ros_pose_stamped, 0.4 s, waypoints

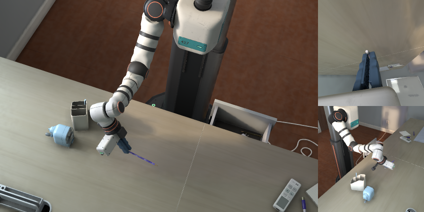R 531 -118 89, 11 55 -83, -99 13 -5, 6. Camera 1308 163 1689, -53 -12 -84, -32 94 7
pose: {position: {x: 0.5306, y: -0.1184, z: 0.0894}, orientation: {x: -0.636, y: 0.714, z: 0.176, w: 0.234}}
gripper: {position: 0.0059}

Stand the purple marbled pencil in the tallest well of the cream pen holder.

pose: {position: {x: 0.5373, y: -0.1613, z: 0.1275}, orientation: {x: -0.693, y: 0.690, z: -0.027, w: 0.210}}
gripper: {position: 0.0037}
